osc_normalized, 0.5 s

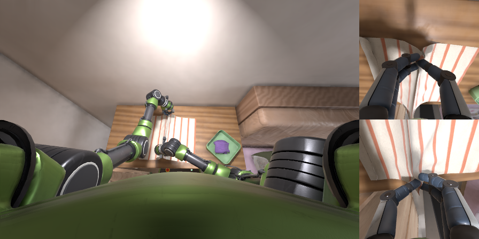R 233 108 894, 0 0 -100, -7 -100 0, 0, tips 0 -5 142, 12 7 144, -12 7 144. L 544 87 893, 0 -2 -100, -7 -100 2, 0, tips 0 5 145, 12 -7 146, -12 -6 146. Base. Head 0 66. Camera 92 0 1789, 41 0 -91, 0 -100 0

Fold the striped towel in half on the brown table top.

[0.016, -0.080, 0.355, -0.029, -0.019, 0.014, 1.00, 0.000, 0.000, 0.000, 0.000, 0.000, 0.000, 0.000, 0.000, 0.000, 0.002, -0.054, 0.333, -0.079, -0.031, 0.007, 1.00, 0.000, 0.000, 0.000, 0.000, 0.000, 0.000, 0.000, 0.000, 0.000, 0.000, 0.000, 0.000, 0.000, 0.000]
